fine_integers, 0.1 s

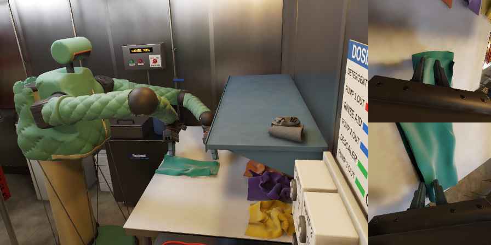R 586 11 944, 16 -56 -81, -8 -83 55, 20. L 818 14 944, 28 -55 -79, -15 -83 53, 20. Base. Camera 1104 -1336 1646, -29 89 -34, 96 28 -8
58568,1069,94439,25373,-331,2371,1967,81780,1401,94381,25253,-913,4214,2016,0,0,0

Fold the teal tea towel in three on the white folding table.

58215,1605,95819,25426,-353,2424,2468,81412,2095,95541,25298,-890,4113,2416,-1,-5,-1
